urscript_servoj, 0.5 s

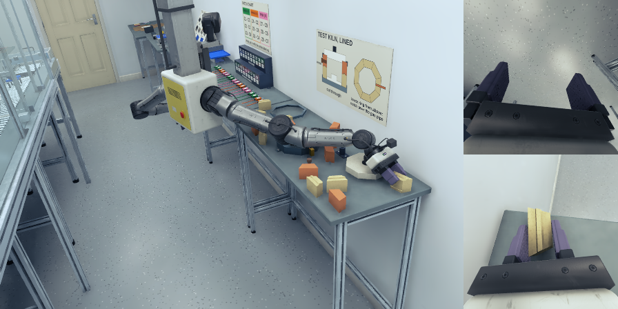R joints 39 77 -3 26 23 -46 -144, 260 -1040 892, 5 -83 -56, -100 -6 0, 34. L joints -52 44 32 121 52 -81 31, 170 522 597, 0 0 -100, 50 -87 0, 94. Torso joints 163. Base. Camera -732 -1691 1636, 42 77 -48, 84 -53 -12
servoj([0.6862, 1.3473, -0.0579, 0.4461, 0.4063, -0.8093, -2.5165]) # right
rq_move(162) # right
servoj([-0.9087, 0.7601, 0.5565, 2.1043, 0.9044, -1.4152, 0.5463]) # left
rq_move(0) # left
set_torso([0.163])
set_base([0.000, 0.000, 0.0000])

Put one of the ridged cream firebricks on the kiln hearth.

servoj([0.6808, 1.3608, -0.0540, 0.4766, 0.4126, -0.8396, -2.5154]) # right
rq_move(195) # right
servoj([-0.9083, 0.7596, 0.5551, 2.1049, 0.9035, -1.4150, 0.5472]) # left
set_base([0.000, 0.000, 0.0002])
